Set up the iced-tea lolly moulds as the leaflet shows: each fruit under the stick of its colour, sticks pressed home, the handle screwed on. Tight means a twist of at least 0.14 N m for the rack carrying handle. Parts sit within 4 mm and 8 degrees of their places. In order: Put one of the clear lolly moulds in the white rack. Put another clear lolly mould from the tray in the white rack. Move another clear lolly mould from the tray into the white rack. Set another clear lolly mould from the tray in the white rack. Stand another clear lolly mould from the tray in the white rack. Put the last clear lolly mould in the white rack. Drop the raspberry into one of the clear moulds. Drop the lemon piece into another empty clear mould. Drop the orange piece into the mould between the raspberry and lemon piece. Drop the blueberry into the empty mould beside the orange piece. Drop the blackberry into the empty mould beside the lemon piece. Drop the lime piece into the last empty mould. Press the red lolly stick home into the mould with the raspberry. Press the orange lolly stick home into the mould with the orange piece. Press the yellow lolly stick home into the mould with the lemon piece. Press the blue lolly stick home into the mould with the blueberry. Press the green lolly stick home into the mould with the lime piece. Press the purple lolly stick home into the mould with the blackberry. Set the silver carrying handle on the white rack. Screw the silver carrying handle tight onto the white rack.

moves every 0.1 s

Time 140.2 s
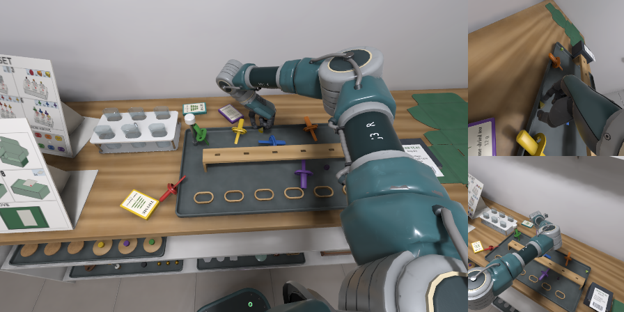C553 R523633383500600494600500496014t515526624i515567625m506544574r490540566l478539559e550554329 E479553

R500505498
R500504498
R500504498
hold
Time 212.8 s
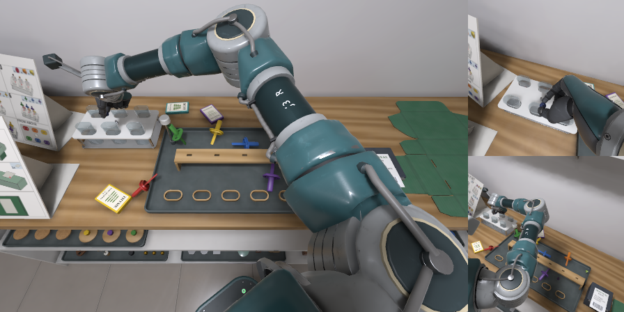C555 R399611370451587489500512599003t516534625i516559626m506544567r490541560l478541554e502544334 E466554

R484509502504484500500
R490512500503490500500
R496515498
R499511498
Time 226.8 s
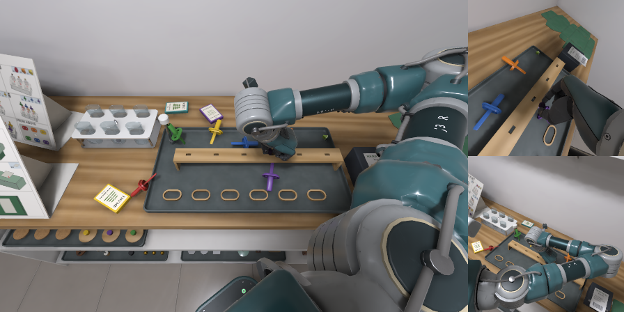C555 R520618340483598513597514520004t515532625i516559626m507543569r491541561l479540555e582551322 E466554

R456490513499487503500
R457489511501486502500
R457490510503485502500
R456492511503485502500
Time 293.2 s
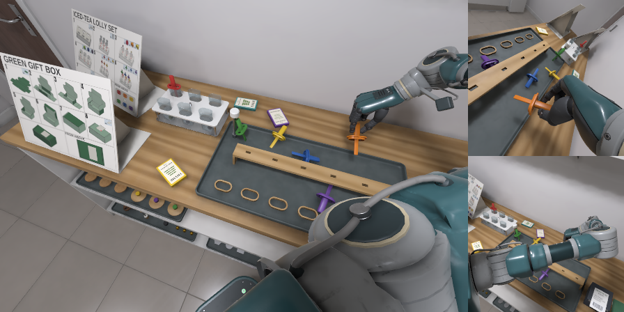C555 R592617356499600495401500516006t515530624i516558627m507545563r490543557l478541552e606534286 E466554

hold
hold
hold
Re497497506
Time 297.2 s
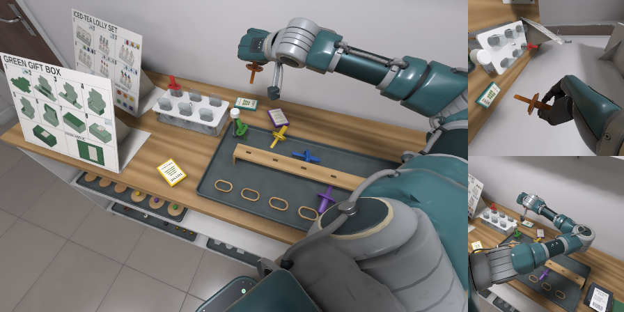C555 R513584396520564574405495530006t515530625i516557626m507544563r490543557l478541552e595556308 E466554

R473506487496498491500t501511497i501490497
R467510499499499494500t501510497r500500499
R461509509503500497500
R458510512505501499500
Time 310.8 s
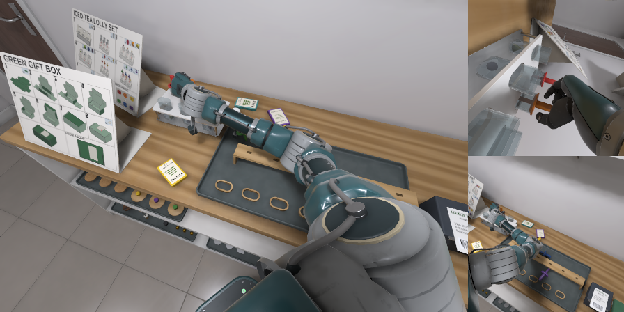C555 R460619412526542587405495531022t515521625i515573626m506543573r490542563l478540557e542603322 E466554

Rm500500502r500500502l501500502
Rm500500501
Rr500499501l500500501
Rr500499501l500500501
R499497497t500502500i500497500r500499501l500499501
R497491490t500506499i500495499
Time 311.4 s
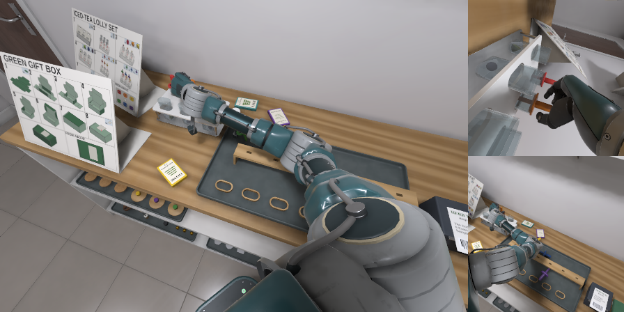C555 R460618411526542587405495531020t515522625i515571626m506543574r490541566l478539559e542603322 E466554

R496482483t500502500i500498500
R500471479496502500500
R507463479492503501500t500498500
R516461483487505502500
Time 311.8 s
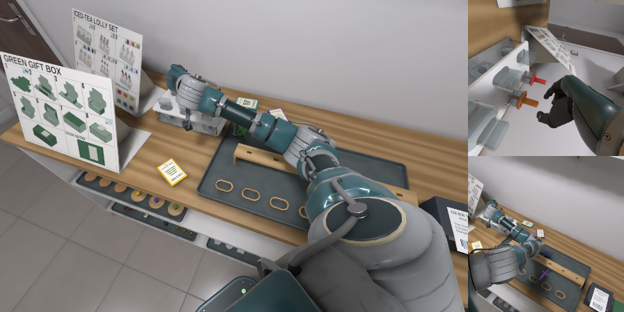C555 R461607403527549583406497533018t515524624i515571626m506543574r490540566l478539559e544600324 E466554

R526465488484506502500
R537473491483505504500
R545482491483505507500e534481501
R550490491483505508500
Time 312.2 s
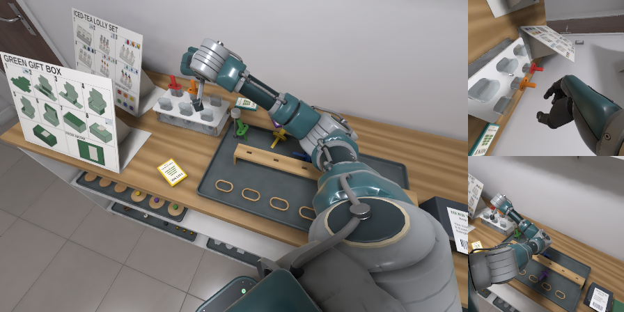C555 R477598399528569566409498541019t515523624i515571626m506543574r490540566l478539559e553593326 E466554

R551494492483505508500
R550497492483505507500
R549498492484505507500
R549499492484505508500
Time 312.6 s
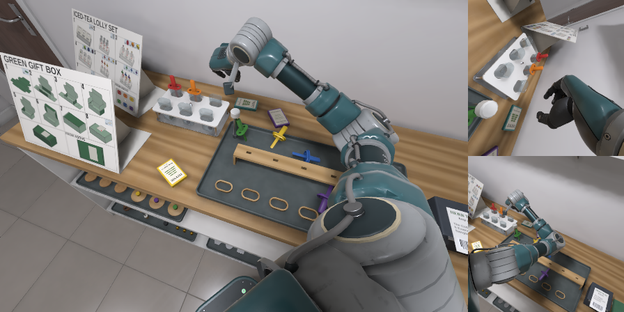C555 R497598395524585547412499547019t515523624i515571626m506543574r490540566l478539559e569586322 E466554

R549499492484504508500
R546504492484504508500
R541509492484503509500
R537513492484503510500
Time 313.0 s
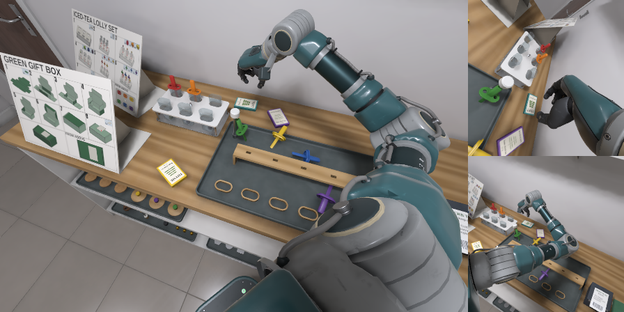C555 R515601391513596525414499551019t515523624i515571626m506543574r490540566l478539559e584579314 E466554

R535514493484503510500
R533514493484503510500
R533513493484503510500
R533514493484503510500e508505490
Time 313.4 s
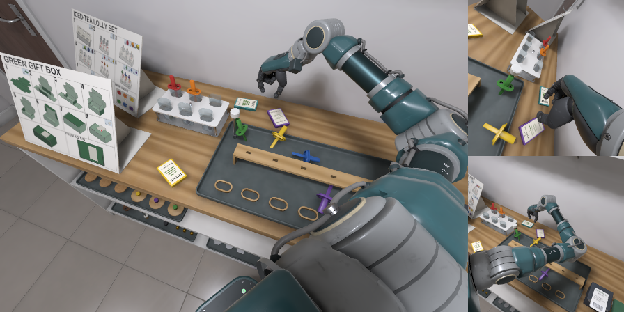C555 R529607388499600502417498556019t515523624i515571626m506543574r490540566l478539559e592575308 E466554

R533516493484503509500e503511492
R532519492484503509500e500513493
R531522492485503510500e499512495
R526532491485502510500
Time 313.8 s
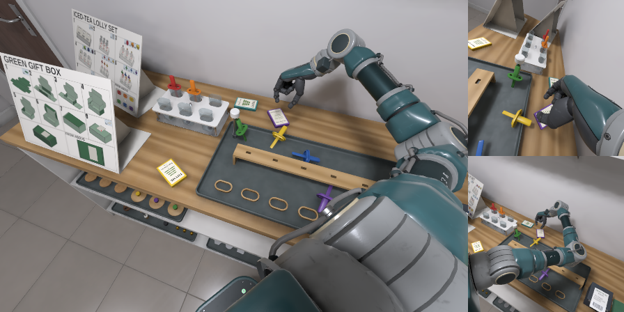C555 R542616385484597480419499559019t515523624i515571626m506543574r490540566l478539559e593579305 E466554

R520538490486502509500
R512536490489502507500
R506527492493501505500
R502515494496500502500
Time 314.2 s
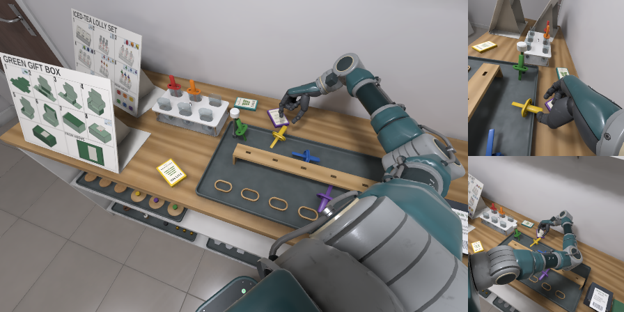C555 R546629381474591467421499561019t515523624i515571626m506543574r490540566l478539559e590586303 E466554

R499507496
R498506496
R498508495
R498508496
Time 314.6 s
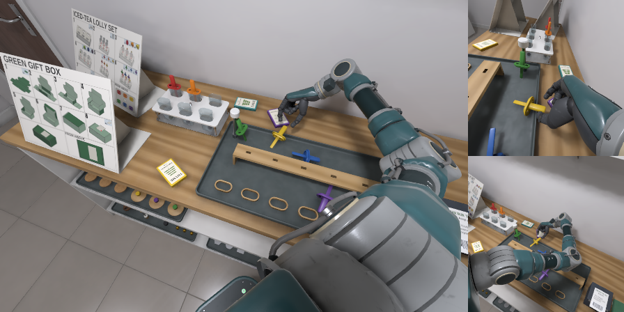C555 R545633380474591466421500561019t515523624i515571626m506543574r490540566l478539559e589589303 E466554

R497506496
R497505497
R498503497
hold
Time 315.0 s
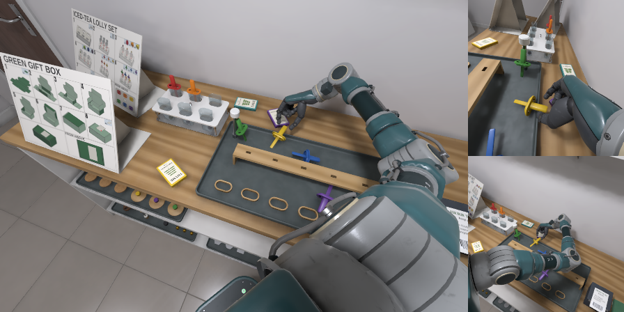C555 R544634379474591466421500561019t515523624i515571626m506543574r490540566l478539559e589589303 E466554

hold
R500499498
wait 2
R499501498
R499503498
R499505497
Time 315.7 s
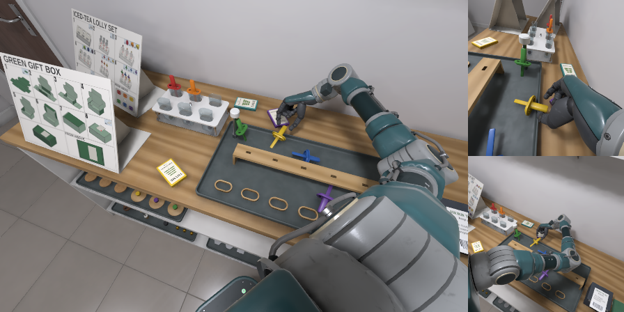C555 R544635379474591466421500561019t515523624i515571626m506543574r490540566l478539559e589590302 E466554

R499506496
R498507496
R497507496
R497506496
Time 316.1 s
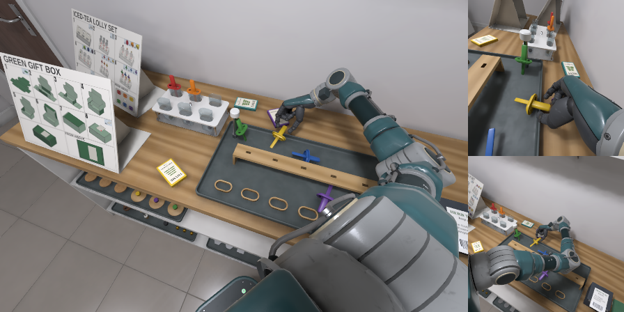C555 R544638379474591466421500561019t515523624i515571626m506543574r490540566l478539559e589591302 E466554

R497506496
R498505497
R499503497
R499501498
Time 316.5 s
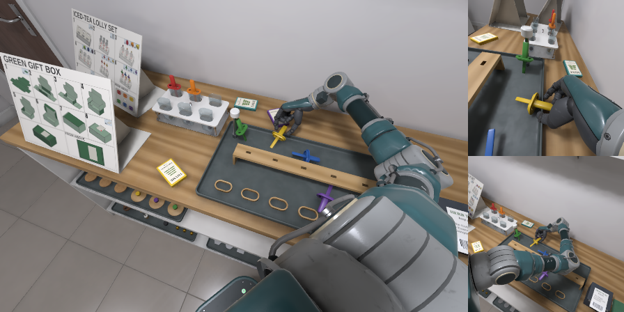C555 R543641378474591466421500561019t515523624i515571626m506543574r490540566l478539559e588593301 E466554

R499500498
hold
hold
Rt500505500i500495500
hold
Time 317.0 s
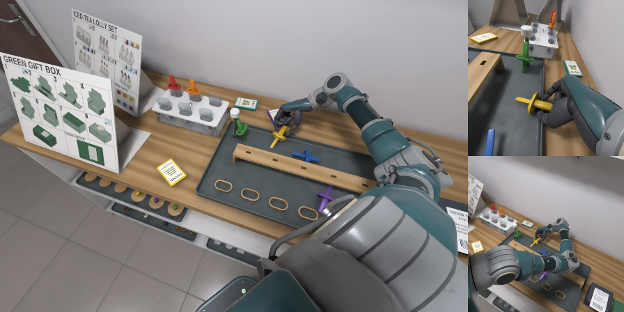C555 R543641378474591466421500561016t515525624i515569626m506543574r490540566l478539559e588593301 E466554

Ri500494500
Rt500504500i500494500
Rt500504500i500494500
Rt500504500i501493499
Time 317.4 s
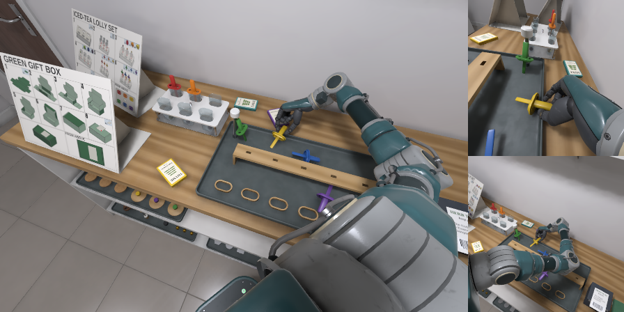C555 R543641378474591466421500561008t515530624i515563626m506543574r490540566l478539559e588593301 E466554

Rt500504500i501492499
Rt500504500
Rt500504499i500495499
Rt500510496i501489496m500500498r500500498l501501498
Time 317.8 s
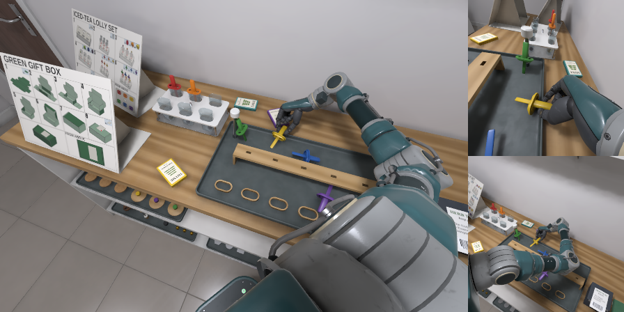C555 R543641378474591466421500561006t516531625i515560626m506543574r490540566l478539559e588593301 E466554

Rt501516494i503483493m500500497r500500497
Rt501517494m500500497l501501497
Rt501518494i503484494m500500497r500500497
R500497498t501515496i502487496m500500497r500500497l500500498
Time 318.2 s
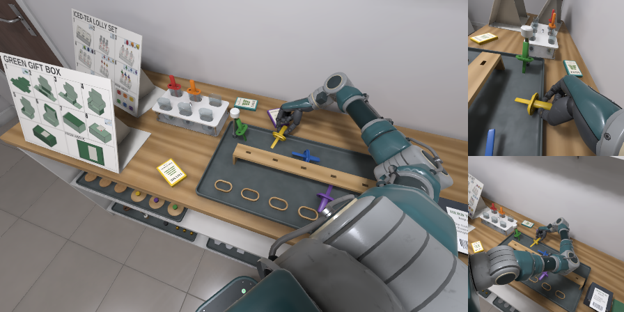C555 R543641378474591466421500561004t516532624i516559625m506544570r490540562l479540556e588593301 E466554

R500493499t501516495i502485495m500500497r500500497l500500498
R499487499t501514496i502486495m500500497r500500497l500500498
R498482499t500509498i501491497m500500497l500501498
R498480498t500507498i501493497m500500497r500501497l500501498
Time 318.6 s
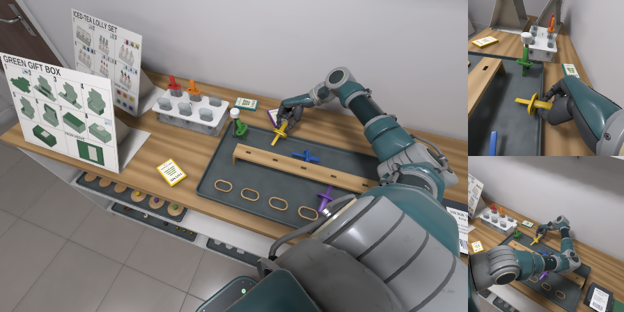C555 R543636378474591466421500561005t515532624i516559626m506544566r490540559l479541553e589591301 E466554

R499480498i501493498m500500497l500501498
R499482498t501508498m500501498
R498486498r499501499
R498491498
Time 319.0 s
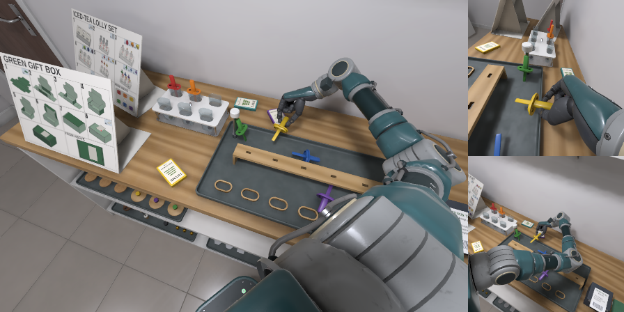C555 R542629378475591466421500561005t515532624i516560626m506545564r490542557l478541552e591588301 E466554

R499495498
hold
hold
hold
R496492502503499499500
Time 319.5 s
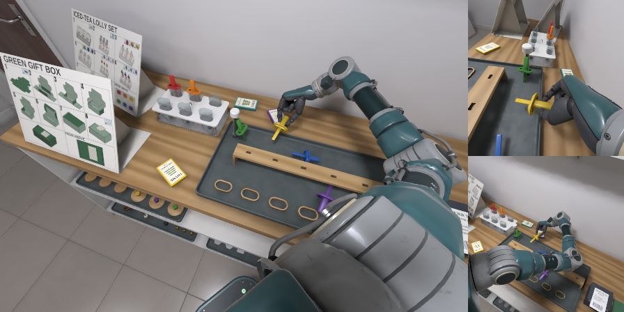C555 R542629378475591466421500561005t515532624i516560626m506545564r490542557l478541552e591588301 E466554

R492484506506498497500e501490505
R487473510510497494500
R484467512511497492500
R483464514512496491500
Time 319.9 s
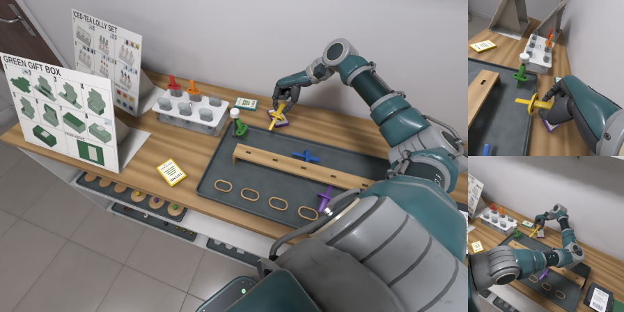C555 R537618384484596478418500557005t515532624i516560626m506545564r490542557l478541552e591582305 E466554

R482465514513496492500
R481469513513496492500
R479474510513497492500
R477479508514497493500
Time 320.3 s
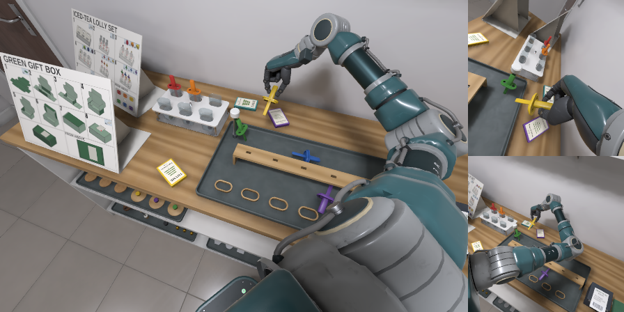C555 R529606390497600496415500553005t515532624i516560626m506545564r490542557l478541552e589577310 E466554

R476485505514497493500
R476488505514497493500
R477489506514497493500
R476489506514497493500
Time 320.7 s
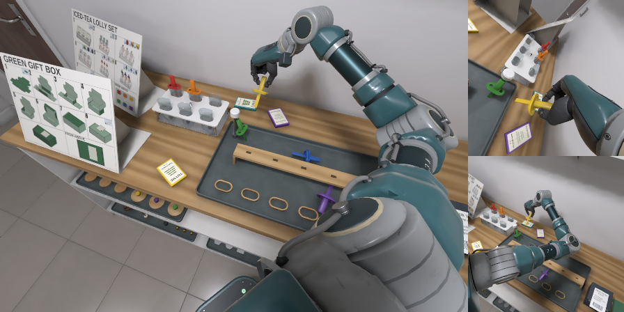C555 R519600394509598518412499548005t515532624i516560626m506545564r490542557l478541552e584578315 E466554

R476489506513496493500
R477488506513496493500
R478489505514497493500
R478489504514497493500
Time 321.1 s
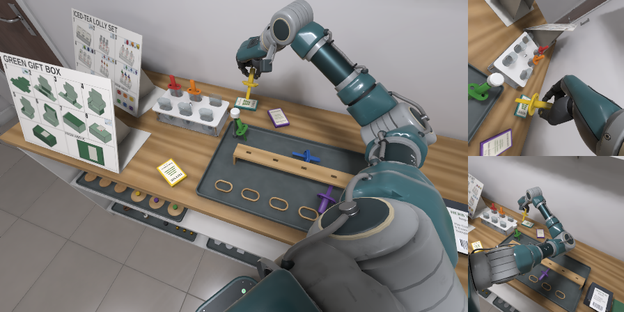C555 R511596398516592535410499544005t515532624i516560626m506545564r490542557l478541552e580579318 E466554

R476490504514497494500
R471493504514497494500
R466497504514497495500
R460501504514497496500
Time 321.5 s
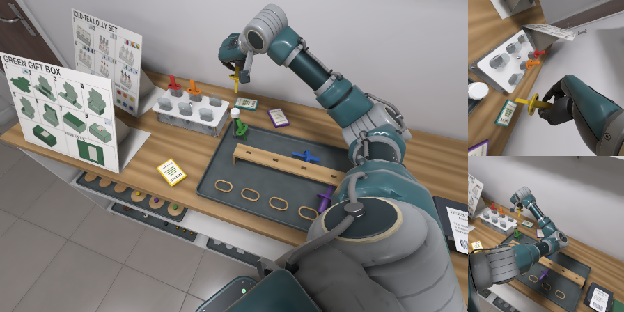C555 R499594401522582553408498540005t515532624i516560626m506545564r490542557l478541552e573583321 E466554

R458505505515497496500
R458508505514497497500t502508498i501491497r500501500
R462511504513497497500m500500499
R474514503508498498500t502510497i501489496r500501499
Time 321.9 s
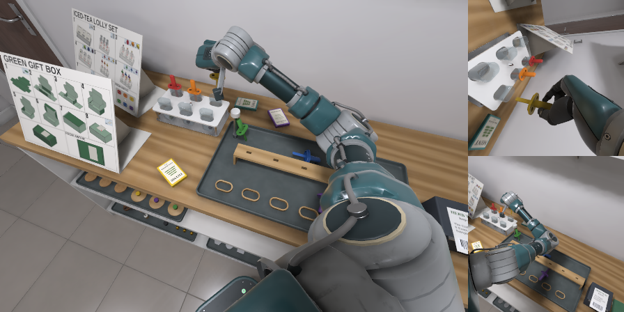C555 R483598404523570568407496536005t516532624i516560625m506545564r490542557l478541552e561590324 E466554

R486515501t501509498i501492498l500500499
R495512500t501508498i501493498
R499509499
R500510499t500507498
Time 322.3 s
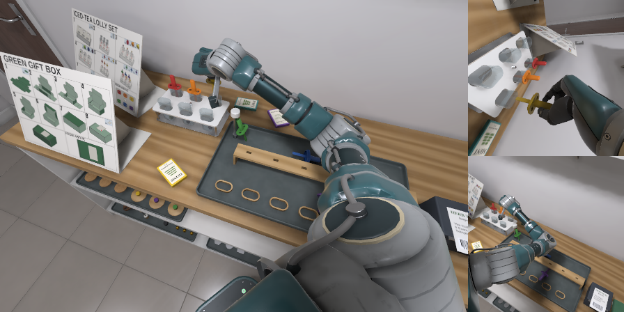C555 R481603405523569569407496535005t517532624i515560626m507545563r490543556l478541551e559593324 E466554

R500512499r500500501l500500501
R500513498
R499512497
R499510497
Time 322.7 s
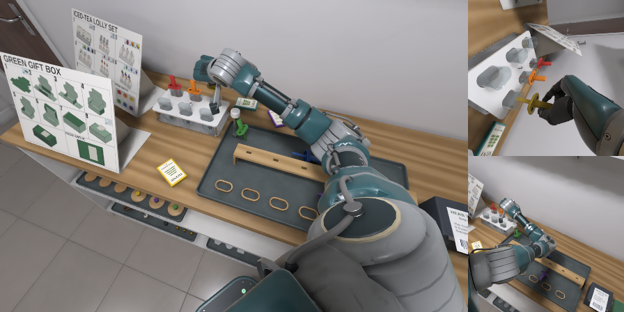C555 R481608405523569568407496535005t516532624i516560626m507545563r490543557l478541552e559594322 E466554

R499507498
hold
hold
hold
R499500499501499500500
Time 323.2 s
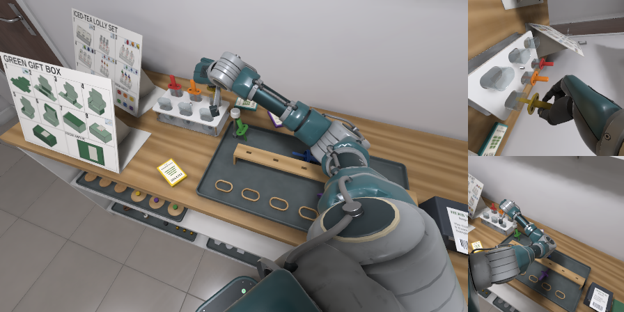C555 R480610405523569569407496535005t516532624i516560626m506545563r490543557l478541552e559595322 E466554

R499502499501499499500
R500504499501498498500
R500505498500498498500
R500505498500498498500
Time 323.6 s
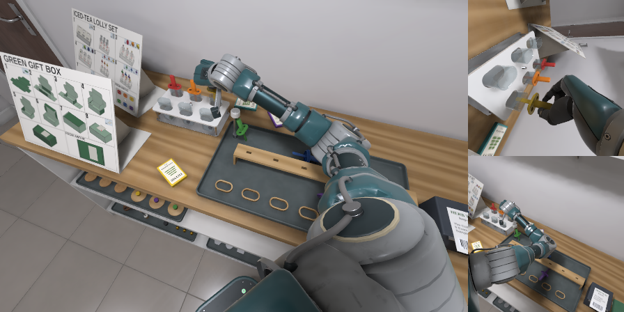C555 R480611405522568570406497533005t516532624i516560626m507545563r490543557l478541552e560595322 E466554

R500505498501498498500
R500504499501498498500
R500503498
R500501498
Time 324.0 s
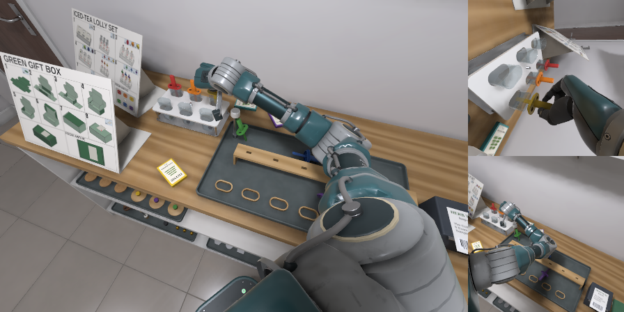C555 R480613405522567571405500531005t516532624i516560626m507545563r490543557l478541552e560595321 E466554

R500502498
R501502499
R500503499
R500503499
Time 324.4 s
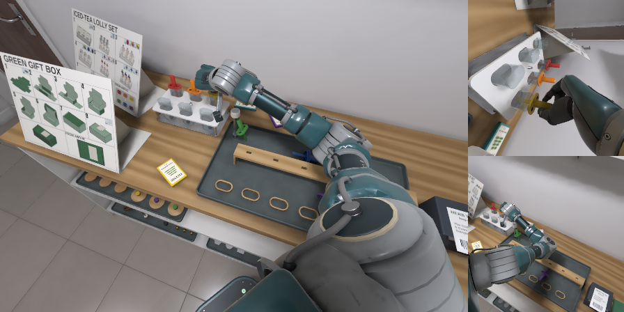C555 R481615405523567571405500531005t516532624i516560626m506545563r490543557l478541552e560596321 E466554

R499503499
R499502499
R500501498
R500500498t499507498l501500500
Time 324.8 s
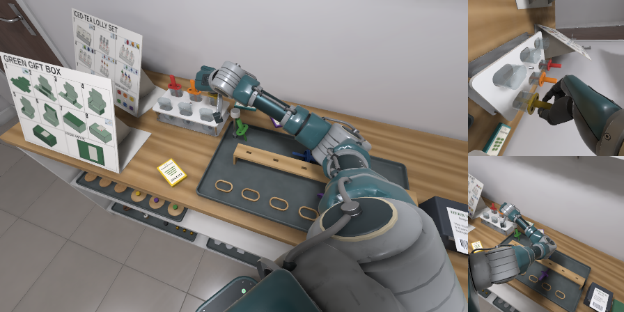C555 R481616405522567571405500531005t516532624i516560626m507545563r490543557l478541552e560596321 E466554

hold
hold
R499500499
R499501499
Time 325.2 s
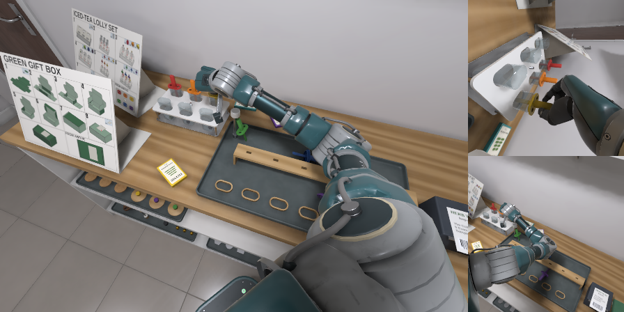C555 R480616405522567571405500531005t515532624i516560626m507545563r490543557l478541552e560596321 E466554

R499502498
R500502498500499500500
R500502498
R501502499
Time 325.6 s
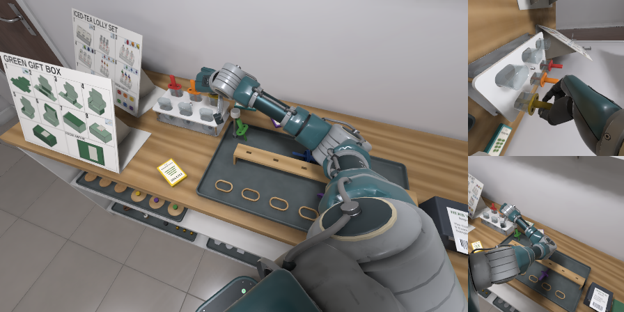C555 R480617405522567571405500530005t515532624i516560626m507545563r490543557l478541552e560597321 E466554

hold
R500500498
R500500498
hold
hold
